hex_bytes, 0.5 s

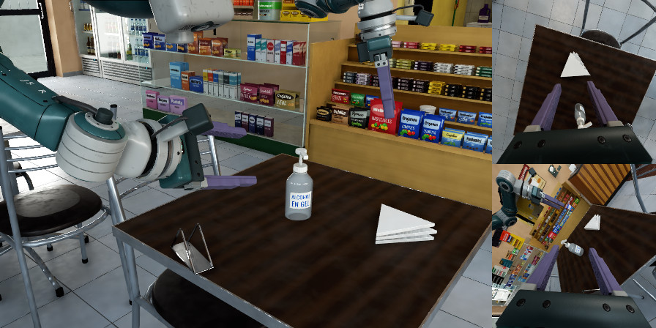R -6 209 572, 66 30 69, 20 81 -55, 60. L 278 199 819, 23 97 -7, -33 1 -94, 52. Camera 1221, 0 36 93, 100 0 0

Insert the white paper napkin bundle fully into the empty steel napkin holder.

74D95672D8C4B2AB414008DF80888682489975B599
